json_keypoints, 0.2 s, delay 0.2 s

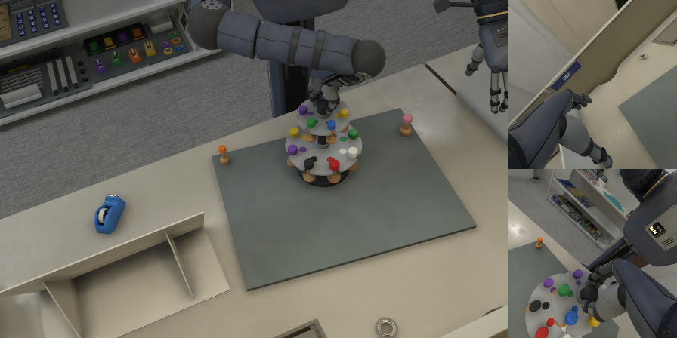R 446 -56 238, -2 -2 -100, -95 -31 3, 23, tips 15 27 124, 25 64 126, 6 65 125, -10 40 63, -21 39 57. L 571 250 302, 0 0 -100, -100 0 0, 96, tips 15 12 123, 21 -106 124, 4 -106 125, -13 -107 122, -28 -104 102. Camera 1250 -313 1045, -63 6 -77, 21 97 -10
{"right": {"points": [449.2, -53.6, 357.5, 466.8, -49.8, 237.0, 426.2, -63.1, 238.2], "thumb": [15.1, 26.8, 123.9], "index": [25.0, 64.1, 125.8], "middle": [5.6, 65.2, 125.1], "ring": [-9.6, 39.9, 63.5], "little": [-20.7, 38.8, 57.3]}, "left": {"points": [570.7, 250.1, 422.3, 512.5, 250.1, 302.4, 628.5, 250.2, 302.3], "thumb": [15.0, 12.0, 123.1], "index": [21.1, -105.7, 124.2], "middle": [4.0, -106.2, 125.3], "ring": [-12.5, -106.9, 121.5], "little": [-28.1, -104.4, 102.2]}}

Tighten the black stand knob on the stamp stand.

{"right": {"points": [450.1, -55.4, 357.6, 460.4, -57.7, 237.3, 432.7, -55.7, 238.1], "thumb": [18.8, 60.9, 110.3], "index": [21.0, 44.1, 118.8], "middle": [5.1, 49.7, 118.2], "ring": [-9.5, 39.8, 58.7], "little": [-20.5, 39.3, 53.7]}, "left": {"points": [570.5, 250.2, 422.4, 512.4, 250.1, 302.5, 628.4, 250.2, 302.4]}}
